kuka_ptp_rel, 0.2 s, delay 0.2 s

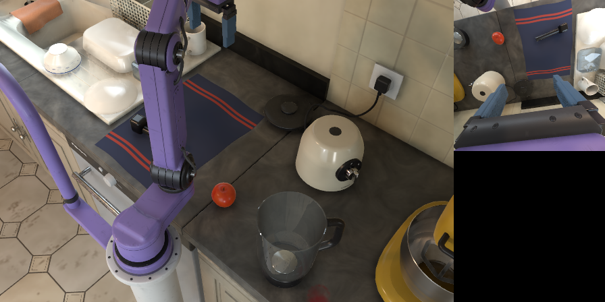R joints -11 -15 -1 78 0 102 25, 386 144 378, 0 0 -100, 0 100 0, 94. Camera -216 -473 971, 47 45 -76, 68 -74 -2

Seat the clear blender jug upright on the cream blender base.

PTP_REL {A1 1.03, A2 -0.07, A3 -3.78, A4 5.35, A5 -1.31, A6 -2.51, A7 -0.16}
GRIP(84.0)
